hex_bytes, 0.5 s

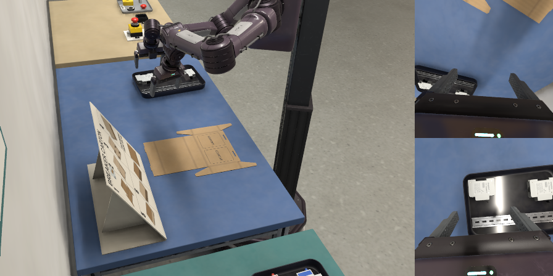R -230 899 1769, -14 93 35, 93 0 36, 106. L -137 865 1487, -21 94 27, -80 0 -60, 106. Base. Camera 1029, 2 59 80, 100 -4 0

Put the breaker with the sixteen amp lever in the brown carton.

7F98077F680080080009580A7FC7F88008008000959256DD788
